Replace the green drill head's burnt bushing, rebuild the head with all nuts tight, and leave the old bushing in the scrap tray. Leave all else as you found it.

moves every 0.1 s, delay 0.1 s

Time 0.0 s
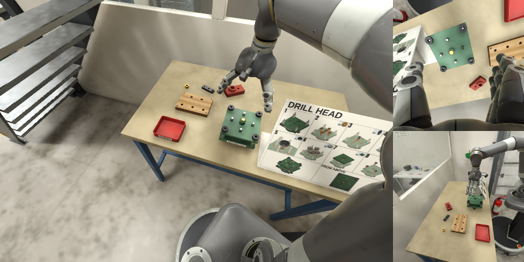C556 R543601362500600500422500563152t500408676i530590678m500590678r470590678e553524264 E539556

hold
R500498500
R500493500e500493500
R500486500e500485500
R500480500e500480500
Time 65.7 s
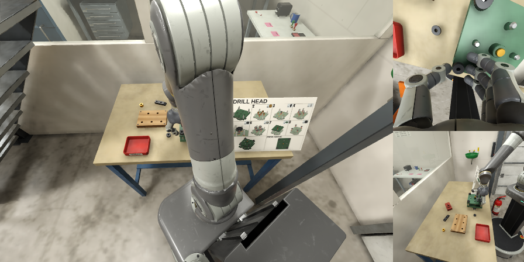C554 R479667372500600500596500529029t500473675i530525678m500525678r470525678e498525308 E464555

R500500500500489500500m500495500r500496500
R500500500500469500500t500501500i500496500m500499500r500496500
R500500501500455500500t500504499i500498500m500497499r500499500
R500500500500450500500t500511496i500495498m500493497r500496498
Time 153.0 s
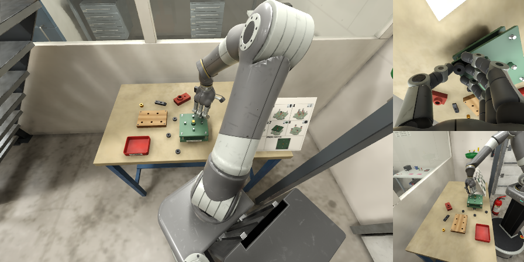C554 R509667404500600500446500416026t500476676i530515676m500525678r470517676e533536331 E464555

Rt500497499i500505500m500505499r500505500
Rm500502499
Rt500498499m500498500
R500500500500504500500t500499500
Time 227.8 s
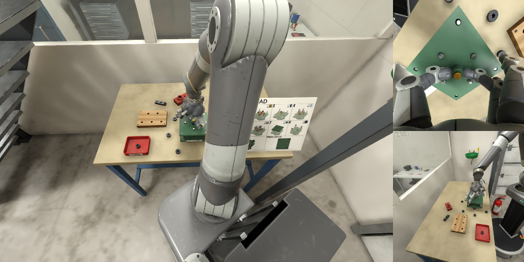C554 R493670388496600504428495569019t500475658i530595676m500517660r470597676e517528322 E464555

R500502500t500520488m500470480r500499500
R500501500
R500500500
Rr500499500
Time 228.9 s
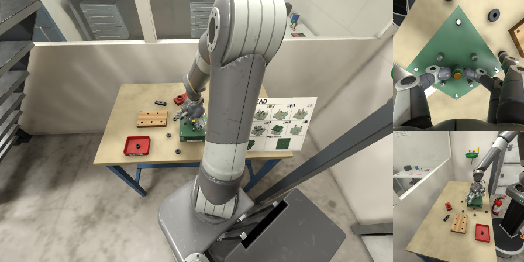C554 R493672389496600504428494569023t500474658i530595676m500520661r470596676e517529323 E464555

Rt500492500i500508496m500509499r500508496
Rt500494500i500516491m500510500r500517491
Rt500498500i500517491m500508500r500517490
Rt500501500i500516490m500503500r500516489
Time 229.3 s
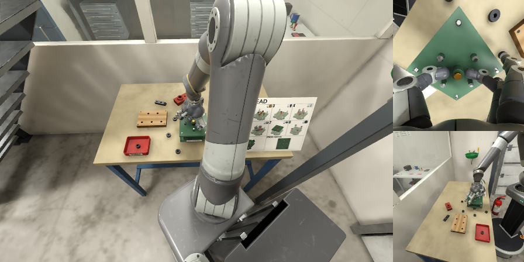C554 R493672388496600504428494569038t500467658i530608669m500529660r470610669e517529323 E464555

Ri500514490r500511492
Ri500511491m500499500r500511491
R500495500
R500490500i500504496r500504497
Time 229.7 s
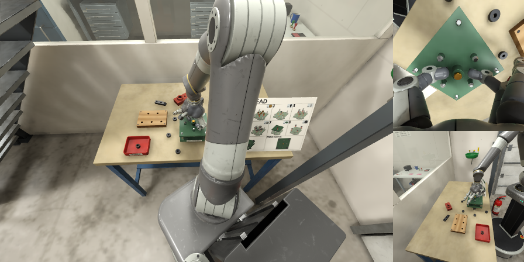C554 R493671388496600504428495569037t500469658i530622659m500529660r470621660e517529322 E464555

R500484500r500505496
R500480500
R500480500r500502498
R500483500
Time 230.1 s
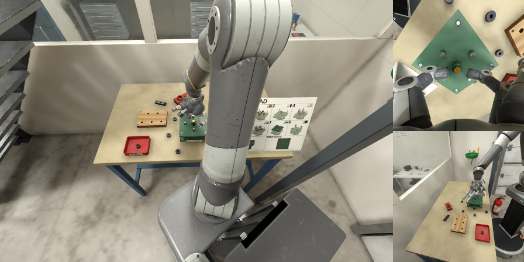C554 R493664388496600505428494569036t500469658i530624657m500529660r470624657e516526316 E464555

R500490500
hold
hold
Rr500503497
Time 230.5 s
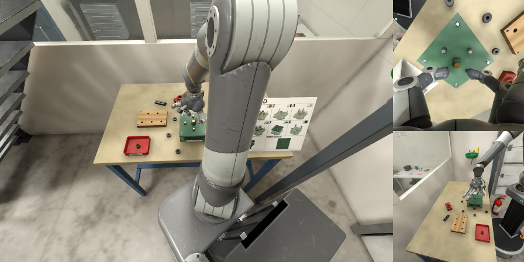C554 R493661388496600504428494569036t500469658i530624657m500529660r470623659e516525315 E464555

hold
Rt500493507i500496504m500507507r500498501
Rt500477517i500485511m500526517r500489508
Rt500456521i500474518m500548519r500477515
Rt500447512i500471517m500552510r500480512
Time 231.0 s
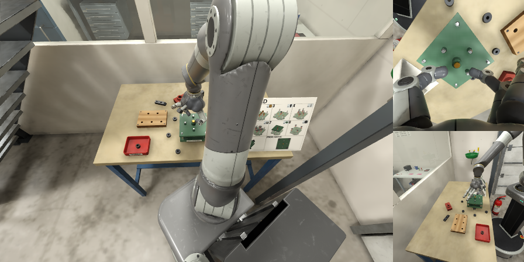C554 R493661388496600504428494569064t500457669i530616664m500544672r470613667e516526315 E464555

Rt500463504i500479511m500536502r500488506
Rt500476497m500518498r500498500
Rt500490497
hold
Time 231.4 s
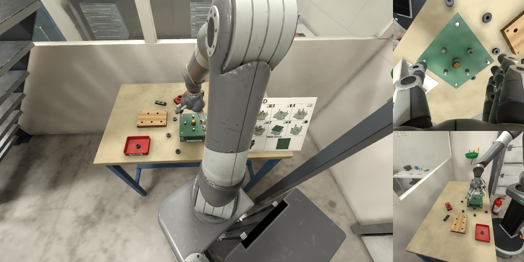C554 R493661388496600504428495569152t500409677i530591677m500590678r470590680e516526315 E464555

R500499500r500506496
R500497500r500506496
R500494500r500506496
R499491499500499499500r500506496
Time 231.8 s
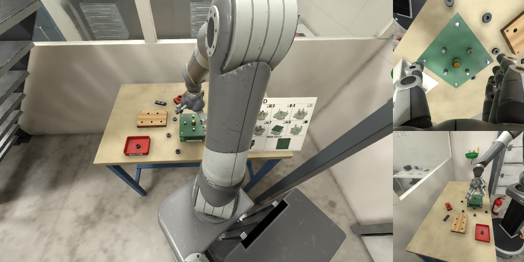C554 R493659388496600504428494569152t500408676i530591677m500591678r470590680e515525314 E464555

R498490497500497499500t500504500i500494501m500495500r500496498
R494494492500492500500t500512500i500487501m500488500r500488498
R491499486499487500500t500512500i500487500m500489500r500488498
R488503481499482500500t500510499i500489499m500490499
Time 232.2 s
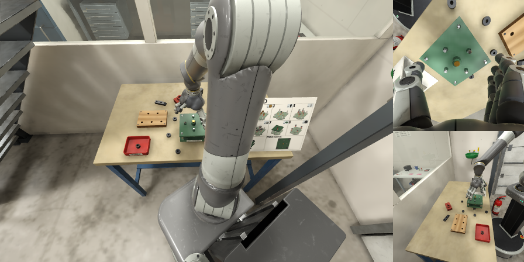C554 R492657386497600504422495562144t500415677i530582679m500582679r470581680e514524310 E464555

R486505477499479500500t500508499i500490499m500489499r500492498
R485506476499478499500t500506500i500488500m500489500r500490500
R485506477500478499500t500506500i500488500m500488500r500489500
R485506477499478500500t500507500i500487500m500487500r500488500
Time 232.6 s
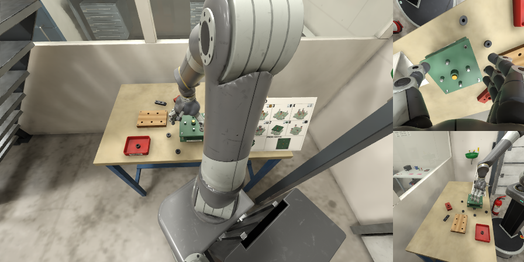C554 R485659376497600502406496534122t500424676i530568678m500569678r470571678e512523306 E464555

R486506476499478500500t500508500i500488500m500488500r500489500
R485506477500478499500t500508500i500488500m500488500r500489500
R485506477500478499500t500509500i500488500m500488500r500488500
R485507477499479499500t500509500i500488500m500488500r500488500
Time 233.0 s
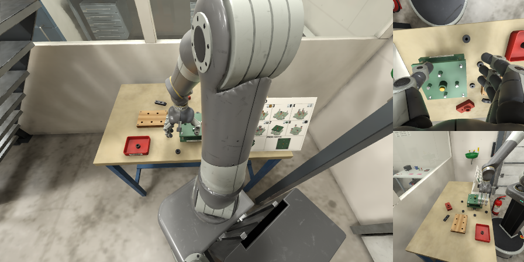C554 R479662365498600501400498500099t500432676i530554678m500555678r470558678e510522302 E464555

R487508479499480500500t500510500i500488500m500488500r500488500
R489512483499484500500t500511500i500488500m500488500r500488500
R492516488500489500500t500511500i500488500m500488500r500488500
R496522494500494500500t500511500i500488500m500488500r500488500e505505523
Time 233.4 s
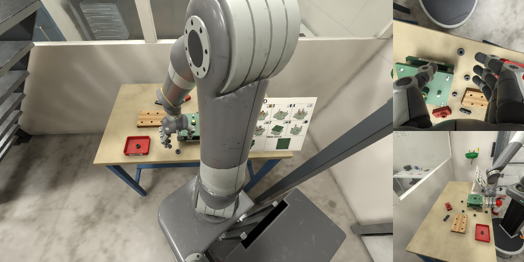C554 R474666357499600499404499473074t500443676i530540678m500541678r470543678e509523304 E464555

R499525498t500511500i500490500m500489500r500488500
R500526500t500511500i500495500m500495500r500489500
R500525500t500512500i500496500m500495500r500495500
R500521499t500512500i500498500r500496500
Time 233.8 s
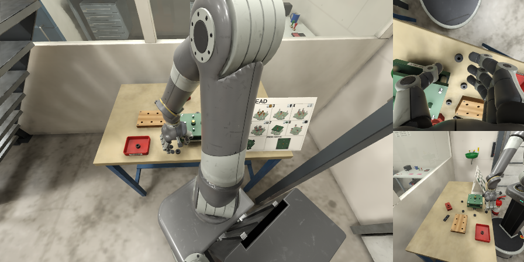C554 R473677356499600499405498470052t500455676i530529678m500530678r470530678e510526318 E464555

R500517499t500513499m500498500
R500512500t500502499i500498500m500498500r500497500
R500507500t500504498i500497499m500497499r500497499
R500503500t500501500i500501500m500499500r500499500
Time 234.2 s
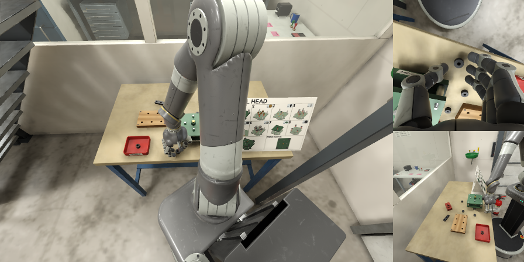C554 R473685356499600499405498470038t500465676i530526678m500527678r470527678e509529323 E464555

Rt500505500i500499500m500499500r500499500
Rt500506500i500499500m500499500r500498500
Rt500506499
R500500500t500499500i500501500m500501500r500501500
